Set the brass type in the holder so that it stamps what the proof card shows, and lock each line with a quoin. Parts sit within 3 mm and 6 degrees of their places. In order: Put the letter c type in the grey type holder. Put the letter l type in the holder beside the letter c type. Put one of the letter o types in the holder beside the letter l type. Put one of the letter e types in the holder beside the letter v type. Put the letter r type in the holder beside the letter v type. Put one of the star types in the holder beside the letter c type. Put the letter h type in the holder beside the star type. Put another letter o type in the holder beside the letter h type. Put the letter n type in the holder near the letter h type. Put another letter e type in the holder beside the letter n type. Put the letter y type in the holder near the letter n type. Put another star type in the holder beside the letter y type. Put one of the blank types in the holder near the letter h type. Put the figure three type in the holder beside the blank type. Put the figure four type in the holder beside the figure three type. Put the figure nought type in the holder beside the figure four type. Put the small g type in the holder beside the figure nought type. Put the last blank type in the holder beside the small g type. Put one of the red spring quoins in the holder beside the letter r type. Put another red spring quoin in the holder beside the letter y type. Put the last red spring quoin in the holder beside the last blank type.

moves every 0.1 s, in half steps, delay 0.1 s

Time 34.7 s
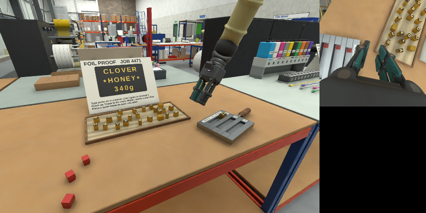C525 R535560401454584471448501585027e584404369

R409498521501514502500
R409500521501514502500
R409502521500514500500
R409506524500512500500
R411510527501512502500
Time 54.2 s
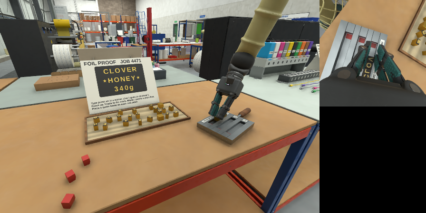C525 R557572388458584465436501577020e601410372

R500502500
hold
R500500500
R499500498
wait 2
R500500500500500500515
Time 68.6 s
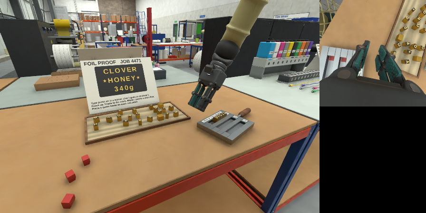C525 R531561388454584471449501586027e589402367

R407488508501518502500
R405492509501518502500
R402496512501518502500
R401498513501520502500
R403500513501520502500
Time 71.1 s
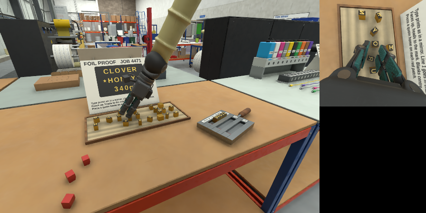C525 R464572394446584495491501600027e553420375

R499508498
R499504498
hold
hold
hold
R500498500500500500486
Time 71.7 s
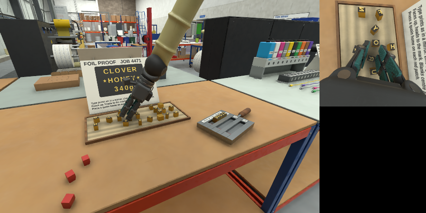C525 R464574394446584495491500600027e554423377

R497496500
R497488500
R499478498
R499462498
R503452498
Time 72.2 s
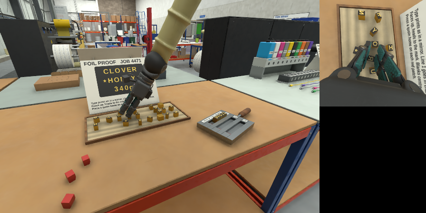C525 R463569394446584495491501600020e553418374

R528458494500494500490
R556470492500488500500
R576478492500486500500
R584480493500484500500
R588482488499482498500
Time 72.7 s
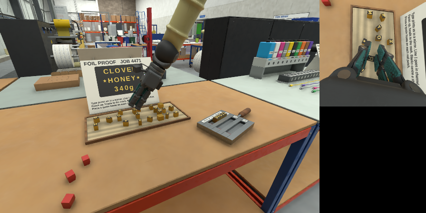C525 R479561392446584490481500598020e563409370

R591484486499482498500
R597488484499480498500
R603492485499480498500
R604494486499480498500e546480489
R602496488499480498500
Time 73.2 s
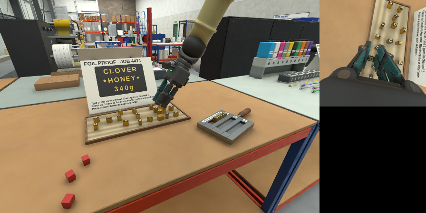C525 R506558389449584480464500593020e579402367

R601500486499478498500
R600506484500478500500
R597510487500480500500
R596512490499482498500
R590514491500482497500
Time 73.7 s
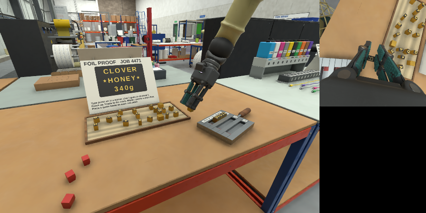C525 R533559385453583471448500585020e593401366

R585516491500482497500
R577520491499484498500
R566522492499486498500
R538528495
R510530497
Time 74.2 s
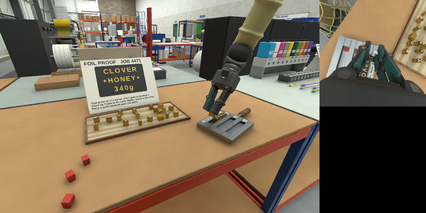C525 R551565383457584465437500578020e600404368

R500520500
R498506501
hold
hold
R502502499
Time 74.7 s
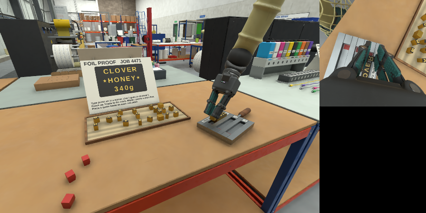C525 R551568383458584465437501578020e600406370

R504506499500498500500
R507506500
R506506501500498500500
R502508499
R499508498
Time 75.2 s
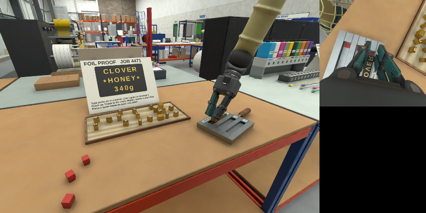C525 R552570383458584465436501577020e601408371

R499506498
R499504498
R502504499
R502504499
R502504499
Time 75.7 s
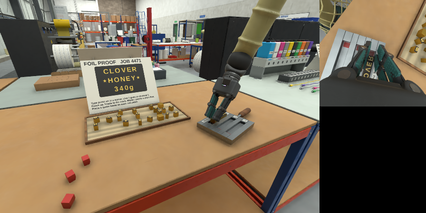C525 R552571384458584465436500577020e601409372

R502504499
R502504499
hold
hold
hold
R500500497500500500514
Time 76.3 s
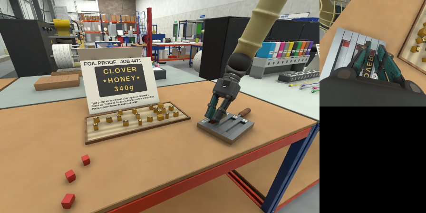C525 R552572384458584465436500577020e601410373

R500500497500500500507
hold
hold
R498496501
R498490501
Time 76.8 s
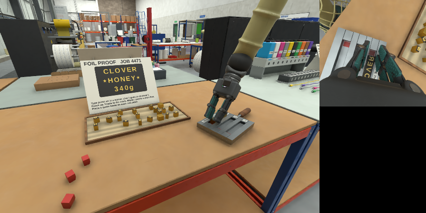C525 R552572384458584465436500577027e601410373

R499480498
R499466498
R499466498
R499482498
hold
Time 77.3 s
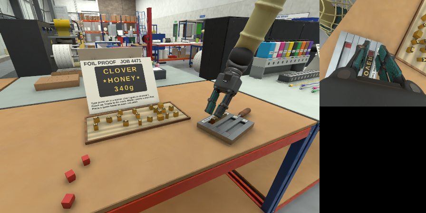C525 R552566383458584465436500577027e601405369

R498500501
hold
R486492505500502500500
R461480518500506500500
R439472532500510500500
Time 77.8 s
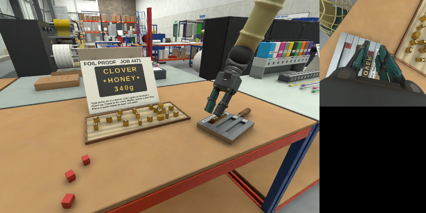C525 R550565385458584465437500578027e598404368

R428474540500512500500
R420478546500512500500
R414486548500514500500
R409494549500514500500
R408500547501514502500
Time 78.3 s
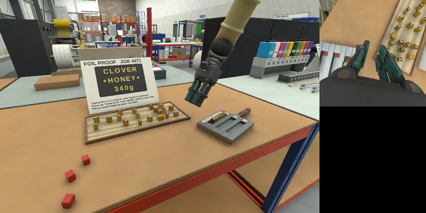C525 R529559397455584470446501584027e584404369

R410506546501516502500
R413514543501516502500
R419520542503514500500
R428526537503512500500
R448526528501510502500
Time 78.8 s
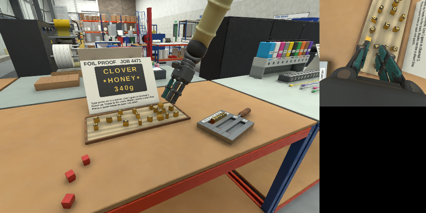C525 R505563409451584476458501591027e568411373

R478522514
R498514504
R503508500
Re494500499
hold
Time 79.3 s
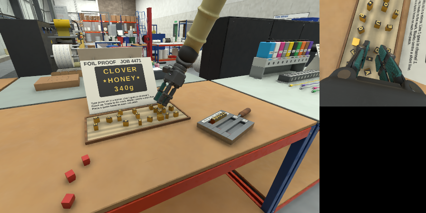C525 R501567412450584478461501592027e566415375

hold
hold
hold
hold
R502500499
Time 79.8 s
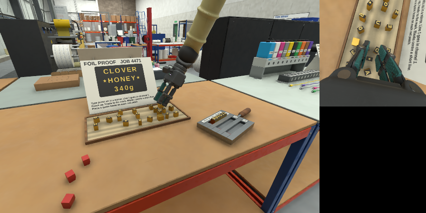C525 R501567412450584478461500592027e566415375

hold
hold
hold
hold
R499508498500498500500
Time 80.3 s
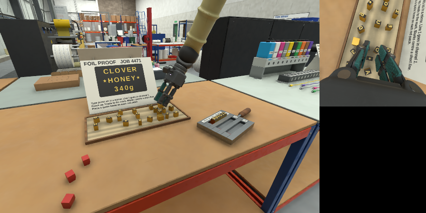C525 R501567412450584478461500592027e566415375

R502516499500496500500
R502522499
R500522500
R499520498
R499516498
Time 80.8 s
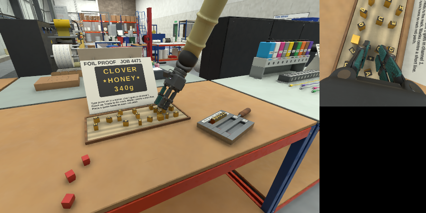C525 R501572412450584477459501591027e566418377

R498510501
hold
hold
R500500497
hold
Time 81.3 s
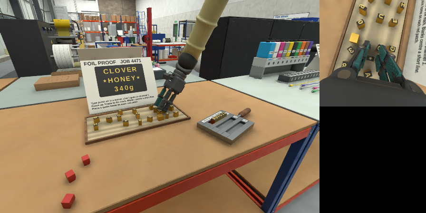C525 R501574412450584477459500591027e566421379

hold
R500500500500500500486
hold
R499498498
hold
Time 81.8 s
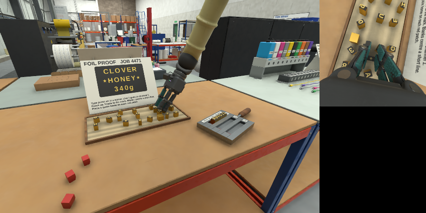C525 R501574412450584477459500591020e566421379

hold
R502490499
R502476499500500500490
R500460500
R502450499
R525458490500496500500
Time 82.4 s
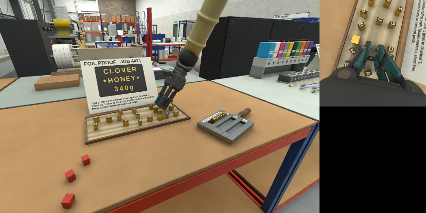C525 R501569412450584477459500591020e567417377

R551470482500494500500
R571476478500492500500
R581478476499492498500
R585480471499492498500
R587484467499490498500
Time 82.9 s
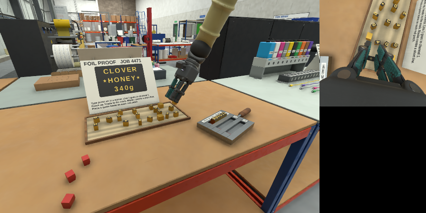C525 R518560406452584475454500589020e580406371

R590488467499490498500
R594492469499488498500
R596496470500488500500
R596500470500490500500
R596502469499490498500
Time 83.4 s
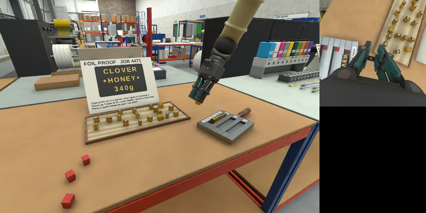C525 R543558398454584471446500584020e597402366

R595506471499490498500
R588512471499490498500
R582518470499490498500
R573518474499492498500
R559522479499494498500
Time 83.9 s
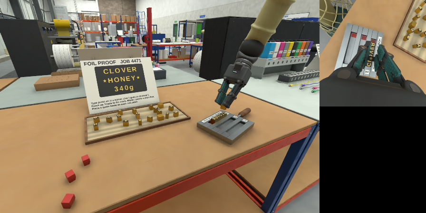C525 R565560391456584467439500580020e608402365

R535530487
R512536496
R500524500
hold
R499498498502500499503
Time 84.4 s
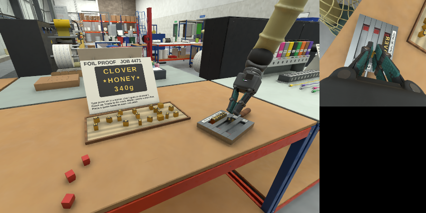C525 R574568389458584465437501578010e612407368

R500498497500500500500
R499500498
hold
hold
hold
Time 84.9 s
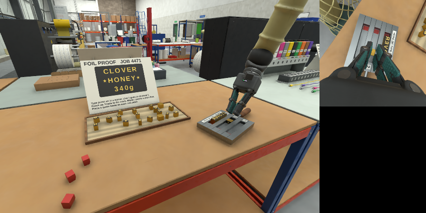C525 R574568388458584465437501578013e612407368

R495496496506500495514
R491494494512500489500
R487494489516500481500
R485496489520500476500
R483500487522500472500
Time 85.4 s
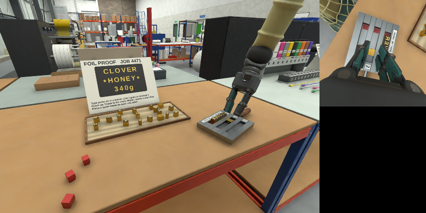C525 R572567387464589471437500578027e605402366

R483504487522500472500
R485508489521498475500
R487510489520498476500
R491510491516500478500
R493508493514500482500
